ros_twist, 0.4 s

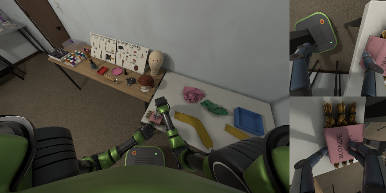R 447 -102 803, -25 12 -96, -87 41 28, 52, tips 0 -35 146, 12 34 147, -12 33 146. L 298 -32 788, -2 1 -100, 90 -43 -3, 126, tips 0 74 146, 12 -74 146, -12 -74 147. Base. Camera 102 3 1644, 54 2 -84, 4 -100 0

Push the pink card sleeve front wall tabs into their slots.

right_twist: {linear: {x: -0.005, y: 0.002, z: -0.003}, angular: {x: -0.06, y: -0.11, z: 0.00}}
right_gripper: {position: 0.052}
right_thumb: {thumb_x: 0.000, thumb_y: 0.000, thumb_z: 0.000}
right_index: {index_x: 0.000, index_y: 0.000, index_z: 0.000}
right_middle: {middle_x: 0.000, middle_y: 0.002, middle_z: 0.002}
left_twist: {linear: {x: 0.003, y: -0.001, z: -0.008}, angular: {x: 0.00, y: 0.01, z: 0.00}}
left_gripper: {position: 0.126}
left_thumb: {thumb_x: 0.000, thumb_y: 0.000, thumb_z: 0.000}
left_index: {index_x: 0.000, index_y: 0.000, index_z: 0.000}
left_middle: {middle_x: 0.000, middle_y: 0.000, middle_z: 0.000}
cmd_vel: {linear: {x: 0.000, y: 0.000}, angular: {z: 0.000}}
